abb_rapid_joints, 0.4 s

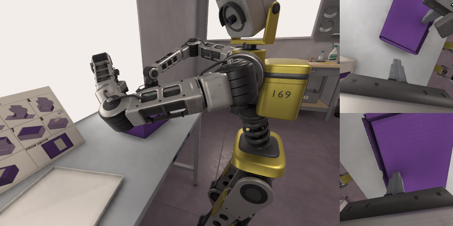R joints 104 17 -117 88 105 -68 -24, 466 -55 86, 0 0 -100, 100 -2 0, 0. L joints 73 26 -54 78 79 -103 -36, 525 121 169, -2 -25 -97, -99 -15 5, 0. Torso joints 444. Base. Camera 10 643 438, 42 -82 -40, -90 -44 -3
T_ROB_R: MoveAbsJ [103.8,16.8,-117.2,87.9,105.0,-67.9,-23.9], vmax, fine, tool0;
T_ROB_R: g_MoveTo 0.0;
T_ROB_L: MoveAbsJ [72.6,26.2,-54.0,77.6,78.7,-103.3,-35.5], vmax, fine, tool0;
T_ROB_L: g_MoveTo 0.0;
Set_torso [443.9];
Set_base [0.0,0.0,0.0];

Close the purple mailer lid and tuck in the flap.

T_ROB_R: MoveAbsJ [105.6,18.2,-117.0,90.4,104.2,-67.9,-22.2], vmax, fine, tool0;
T_ROB_R: g_MoveTo 14.0;
T_ROB_L: MoveAbsJ [73.1,26.1,-54.4,77.6,78.6,-103.5,-35.4], vmax, fine, tool0;
